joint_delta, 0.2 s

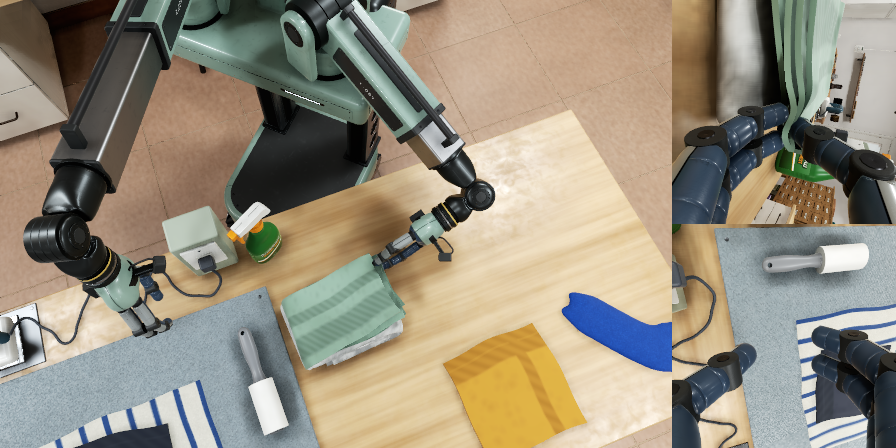R joints -22 104 268 13 -92 -20, 693 148 1154, 10 29 -95, 71 65 27, 40, tips 0 -29 146, 12 28 146, -12 28 146. L joints 68 68 60 67 -94 64, 402 452 950, 77 -54 -34, 27 -20 94, 0, tips 0 12 147, 12 -5 147, -12 -6 148. Torso joints 707. Camera 700 507 2008, -30 -16 -94, -41 91 -2

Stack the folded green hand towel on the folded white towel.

Rt500500500i500500500m500500500 L497502504500500510499t500485494i500509496m500510496
